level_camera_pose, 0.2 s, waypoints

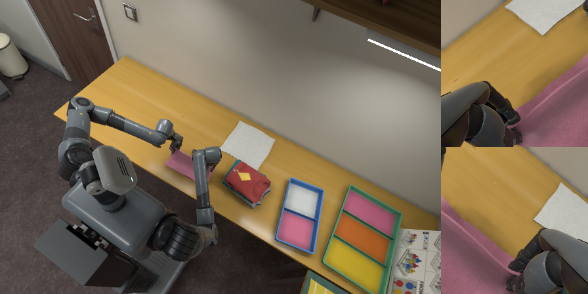R 64 1221 574, -22 92 -32, 39 39 84, 0, tips 15 41 123, 24 51 125, 6 52 126, -13 47 121. L -114 1220 672, -14 92 -37, -50 -39 -77, 0, tips 14 -41 122, 24 -52 123, 6 -51 126, -13 -48 121. Base. Camera 2115, 10 86 50, 99 -11 0
R516805393478592468539539584000t500500500i500500500m500500500r500500500 L471805418486592463450461423000t500500500i500500500m500500500r500500500 B500500500

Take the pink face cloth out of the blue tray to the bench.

R517808395476590464538543582000t508537479i498475487m500486493r500501500 L472807419484590459451456424000t508467482i498518491m500514492
